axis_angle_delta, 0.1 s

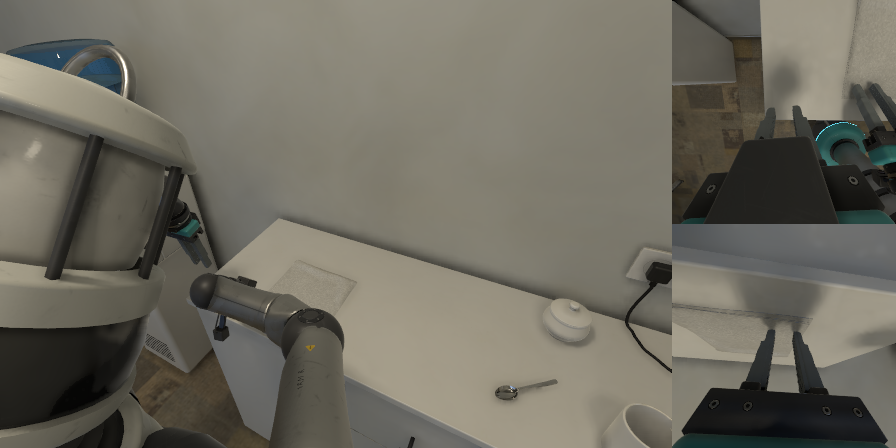R 442 230 26, 64 4 -77, -5 100 1, 25. L 415 400 114, 17 2 -98, 9 -100 0, 25. Camera 18 -227 676, 70 41 -58, 48 -88 -4

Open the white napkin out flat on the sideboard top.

right position: 0.1 0.1 -0.3; rotation: 0.05 0.01 1.00 2.4
left position: 0.0 0.0 0.0
